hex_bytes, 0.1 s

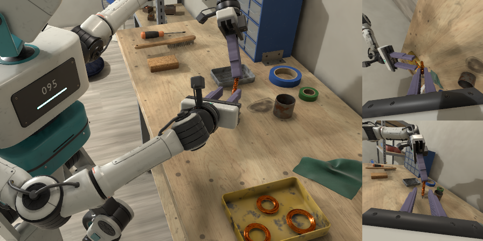R 120 514 736, 41 25 88, 91 -10 -40, 38. L 148 496 801, 10 64 -76, 34 70 63, 11. Camera 678, -1 63 77, 100 1 0

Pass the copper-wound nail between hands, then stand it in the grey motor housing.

7FD7FE722800800800B4778A8637EC7517D684CFF6
